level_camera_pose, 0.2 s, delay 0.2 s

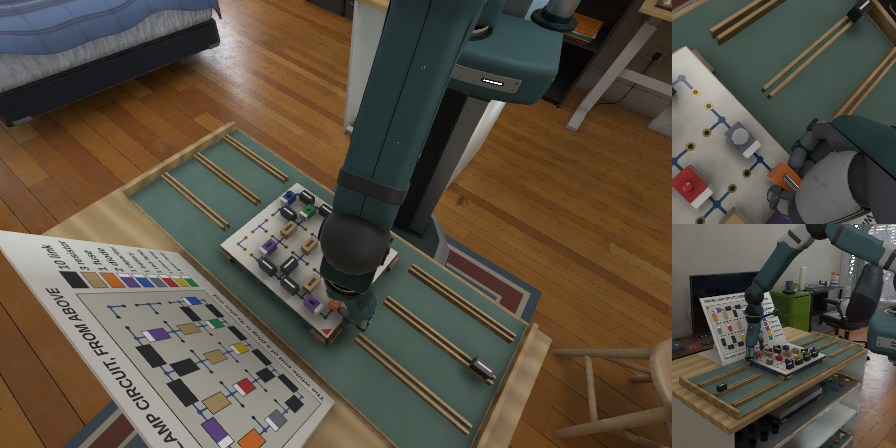R 18 526 212, -49 80 35, 65 60 -47, 11, tips 18 51 120, 23 76 99, 5 78 104. Base. Camera 599, 4 83 56, 100 -5 0
R505632303451580535565560453011t500500500i500500500m500500500 B500500500

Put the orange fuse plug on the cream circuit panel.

R504633303451580535565560453000t501508496i500499500m500499500
